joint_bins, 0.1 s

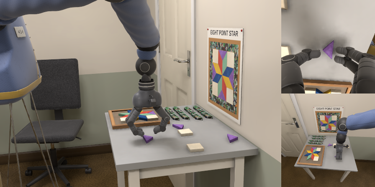R joints 98 38 -118 119 -67 -5 -20, 628 -179 27, 0 0 -100, -99 -14 0, 39, tips 0 -32 159, 15 29 160, -15 29 160. Torso joints 706. Base. Camera 536 -1298 446, 6 97 -22, 100 -7 -4

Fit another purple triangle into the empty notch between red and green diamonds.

126 128 128 127 129 127 127 54 128 128 128 128 128 128 128 128 128 128 128 128 128
